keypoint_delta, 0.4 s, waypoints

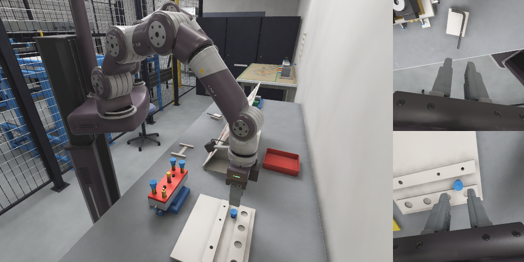R 111 414 403, -1 100 0, 38 0 92, 31. L 80 341 1146, 0 100 0, -68 0 -73, 24. Base. Camera 1353, 0 47 89, 100 0 0

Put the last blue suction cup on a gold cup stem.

R498561500502500500502500500 L500500500 B500500500
